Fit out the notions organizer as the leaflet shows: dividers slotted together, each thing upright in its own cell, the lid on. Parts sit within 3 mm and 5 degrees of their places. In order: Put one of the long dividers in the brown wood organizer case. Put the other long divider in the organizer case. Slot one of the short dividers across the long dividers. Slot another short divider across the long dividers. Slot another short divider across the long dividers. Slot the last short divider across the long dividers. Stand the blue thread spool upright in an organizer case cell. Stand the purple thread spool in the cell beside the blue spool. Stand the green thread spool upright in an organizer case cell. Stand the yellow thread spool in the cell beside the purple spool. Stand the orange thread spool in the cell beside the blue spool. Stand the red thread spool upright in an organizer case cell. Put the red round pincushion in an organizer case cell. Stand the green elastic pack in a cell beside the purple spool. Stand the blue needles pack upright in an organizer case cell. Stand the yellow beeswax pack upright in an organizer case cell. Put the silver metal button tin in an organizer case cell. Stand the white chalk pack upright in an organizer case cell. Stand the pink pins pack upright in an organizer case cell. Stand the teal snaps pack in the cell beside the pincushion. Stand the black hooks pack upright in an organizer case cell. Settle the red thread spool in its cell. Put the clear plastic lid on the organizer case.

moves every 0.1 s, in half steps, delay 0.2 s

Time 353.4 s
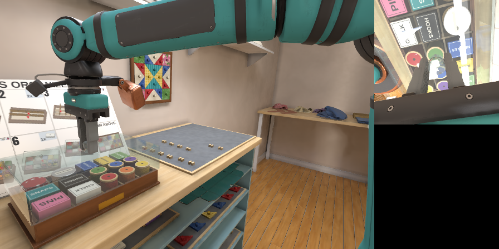C513 R445545359500600500422500562025

R502496501502502501500
R503498503
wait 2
R503498500
hold
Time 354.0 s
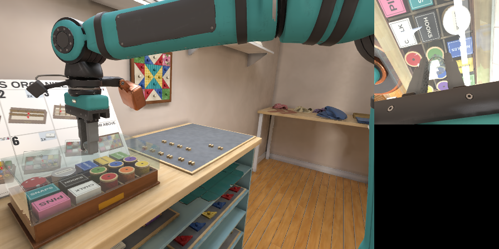C513 R445545360500600501422499563025

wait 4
R501498498
hold
R501500498
R501500498
R501502498
hold
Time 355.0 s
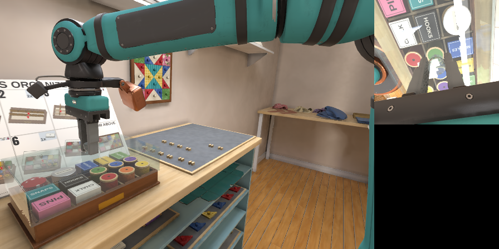C513 R445545360500600501422499563025

R502502501
R502502501
R502504501
R503506500
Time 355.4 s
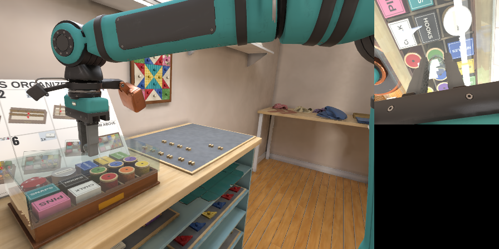C513 R445546360500600501422499563025

R501508498
R501510498
R501510498
R503512500
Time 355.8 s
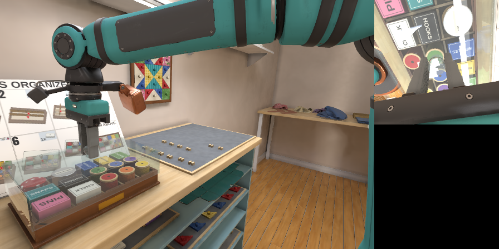C513 R445548360500600501422499563025

R503512500
R503512500
R502512501
R502510501
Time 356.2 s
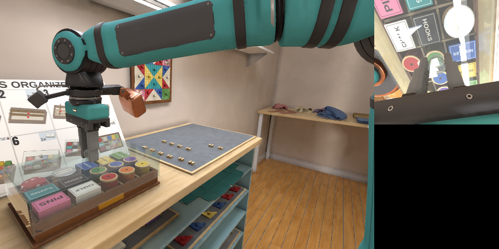C513 R445550360500600501422499563025

R503510500
R503508500
R501508498
R501506498
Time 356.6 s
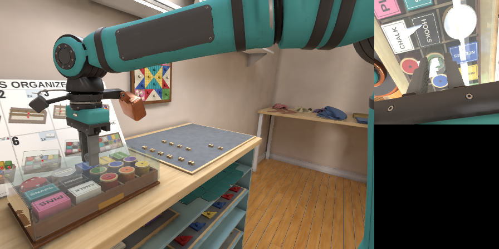C513 R445553360500600501422499563025

R501504498
R501504498
hold
R500502500
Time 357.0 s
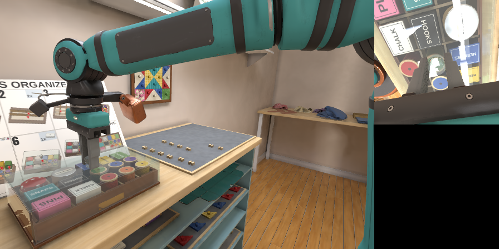C513 R445554360500600501422500563025

R503496500
hold
hold
hold
hold
hold
hold
R500500500500500500500
R500504500
R500506500
R503508500
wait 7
R501510498
R500512500
R500516500
hold
R502518501
hold
hold
hold
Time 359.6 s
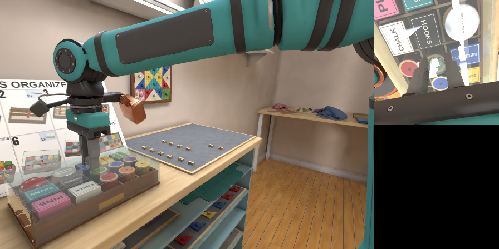C513 R445554360500600501422499563025

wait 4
R503514500
R503512500
R503508500
R502506501
hold
hold
hold
R502502501
R503500500500500500525
hold
R503496500
hold
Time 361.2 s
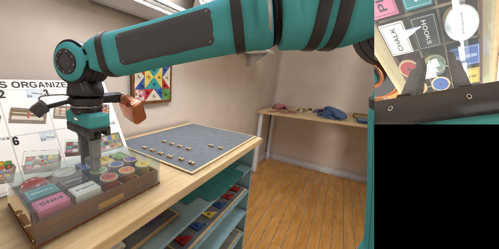C513 R445554360500600501422500563050

hold
hold
R501498498
hold
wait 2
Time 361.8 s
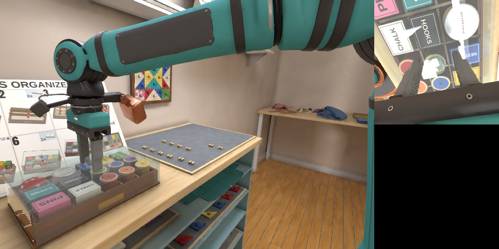C513 R445554360500600501422500563050

R501484498
R501468498
R503444500
R504424501500500500503
R514406511
R529396524500500500509
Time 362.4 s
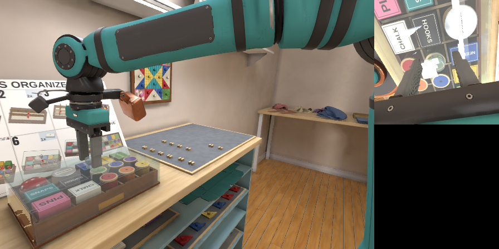C513 R445550360500600501422500563050

R554406545
R576424562500500500507
R592444576
R600456583500500500507
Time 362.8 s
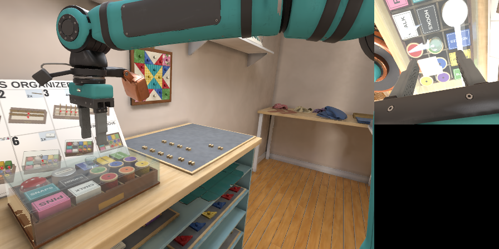C513 R451534365500600501422499563067

R603460585
R605462587500500500507
R605462587
R605464589501500498507
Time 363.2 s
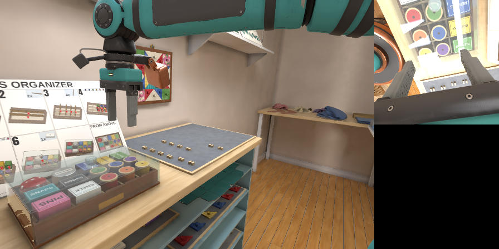C513 R466528377499600500422499563081

R604462588501500498500
R604462588501500498507
R605462587
R605462587501500498508
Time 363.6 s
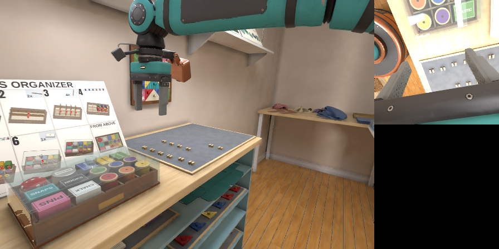C513 R479524389500600500422500562095

R606462585
R605464584501500498504
R594466578
R583468569500500500503
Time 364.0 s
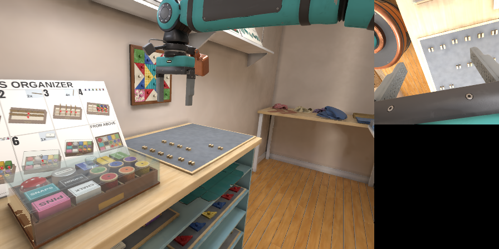C513 R495518401500600500422500562107

R566474555
R549480541
R532486524
hold
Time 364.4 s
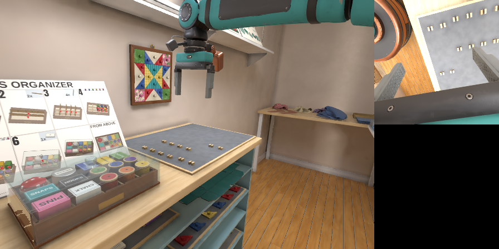C513 R507514412500600499422500562110

hold
hold
R503498500
hold
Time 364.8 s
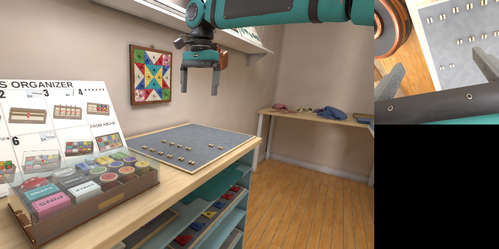C513 R510513414500600500422500562110

hold
hold
hold
hold
hold
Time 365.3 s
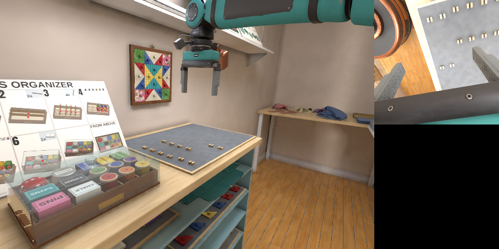C513 R510513414500600500422500562110

hold
hold
hold
hold
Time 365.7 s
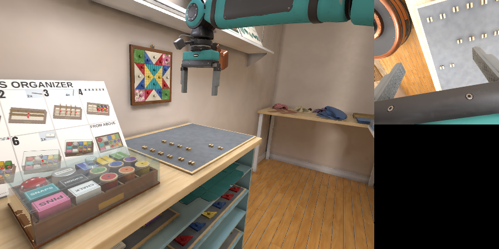C513 R510513414500600500422500562110

done
